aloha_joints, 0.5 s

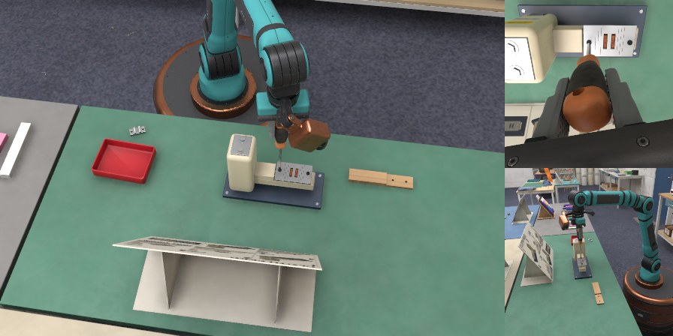R joints -24 13 68 0 98 11, 723 289 242, 0 0 -100, -21 98 0, 33. Camera 1518 351 1295, -54 -9 -83, -14 99 -2
[-0.412, 0.235, 1.194, -0.002, 1.712, 0.196, 0.30]

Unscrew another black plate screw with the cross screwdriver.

[-0.411, 0.232, 1.201, -0.005, 1.702, -0.989, 0.22]
